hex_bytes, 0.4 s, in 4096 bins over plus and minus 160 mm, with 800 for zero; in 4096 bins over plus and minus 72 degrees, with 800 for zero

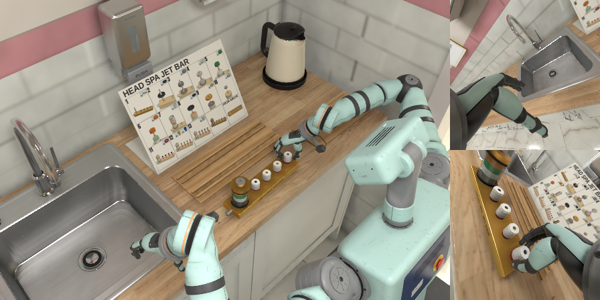R 193 1063 961, 1 100 0, -97 1 24, 32, tips 12 17 104, 20 61 105, 6 62 105. L -148 846 469, -1 100 0, 93 1 -38, 81, tips 13 10 103, 18 -89 104, 3 -90 105. Base. Camera 1118, -1 73 68, 100 1 0

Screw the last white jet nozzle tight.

7EB7F68078087F831397C8008008008008008008008008008038037FE800800800000800800800800800800800800800800800800
